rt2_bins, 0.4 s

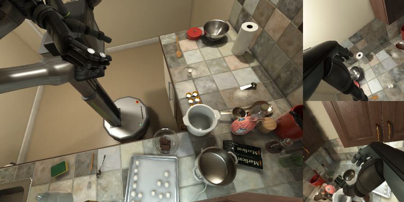R 307 -450 708, 80 -5 -60, -3 -100 3, 70, tips 18 11 148, 25 100 150, 5 99 149, -15 100 145, -32 103 130. L 709 -23 803, 0 0 -100, -100 0 0, 114, tips 18 13 147, 25 -124 148, 5 -124 149, -15 -125 145, -33 -123 122. Camera 421 -823 992, -3 50 -86, 98 -16 -13

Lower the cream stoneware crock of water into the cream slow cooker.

0 127 129 129 128 128 128 157 128 136 128 128 119 128 128 122 128 128 123 128 128 120 128 128 128 128 128 128 128 0 128 128 128 128 128 128 128 128 128 128 128 128 128 128 128
